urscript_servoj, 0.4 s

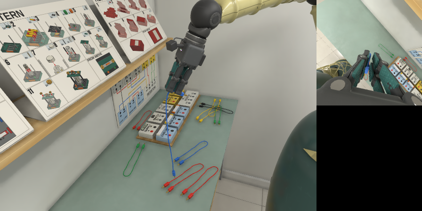R joints 148 21 75 111 135 59 21, 507 171 1326, 21 36 -91, 87 -50 0, 11. Torso joints 605. Base. Camera 14 616 1647, 69 -52 -51, -63 -77 -6
servoj([2.5916, 0.3697, 1.3054, 1.9364, 2.3571, 1.0326, 0.3655])
rq_move(230)
set_torso([0.605])
set_base([0.000, 0.000, 0.0000])

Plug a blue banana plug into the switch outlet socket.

rq_move(255)
set_base([0.000, 0.000, 0.0001])
